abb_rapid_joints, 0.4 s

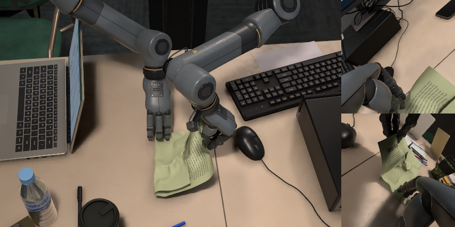R joints 84 46 -123 117 22 -57 122, 485 -63 18, -5 -3 -100, 100 3 -5, 96, tips 17 -14 122, 29 106 123, 6 106 124, -18 107 121. L joints 53 16 -51 72 37 -110 139, 615 60 89, -1 -29 -96, -4 -96 29, 0, tips 15 -38 124, 24 -49 124, 6 -49 126, -13 -48 121. Torso joints 633. Camera 1333 -57 1202, -59 1 -81, 2 100 0
T_ROB_R: MoveAbsJ [83.5,45.7,-123.2,116.5,22.4,-57.0,122.3], vmax, fine, tool0;
T_ROB_R: g_MoveTo 96.0;
T_ROB_R: Set_thumb [16.7,-13.5,121.6];
T_ROB_R: Set_index [29.1,106.3,123.4];
T_ROB_R: Set_middle [5.6,106.4,124.1];
T_ROB_R: Set_ring [-18.0,107.1,121.0];
T_ROB_L: MoveAbsJ [53.2,16.0,-50.9,72.1,37.4,-109.8,138.5], vmax, fine, tool0;
T_ROB_L: g_MoveTo 0.0;
T_ROB_L: Set_thumb [15.3,-37.9,124.2];
T_ROB_L: Set_index [23.6,-49.0,124.5];
T_ROB_L: Set_middle [5.6,-49.2,125.8];
T_ROB_L: Set_ring [-12.6,-47.8,121.4];
Set_torso [632.7];

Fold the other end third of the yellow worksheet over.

T_ROB_R: MoveAbsJ [83.5,45.5,-123.2,115.9,23.6,-55.9,121.6], vmax, fine, tool0;
T_ROB_R: Set_thumb [16.6,-13.5,122.0];
T_ROB_R: Set_index [29.6,106.4,123.4];
T_ROB_R: Set_middle [5.6,108.0,124.8];
T_ROB_R: Set_ring [-17.6,107.1,121.0];
T_ROB_L: MoveAbsJ [57.8,11.2,-53.0,65.6,37.8,-112.1,141.7], vmax, fine, tool0;
T_ROB_L: Set_thumb [18.4,-54.7,118.6];
T_ROB_L: Set_index [22.9,-41.0,121.2];
T_ROB_L: Set_middle [5.6,-43.3,122.4];
T_ROB_L: Set_ring [-12.7,-48.2,121.3];
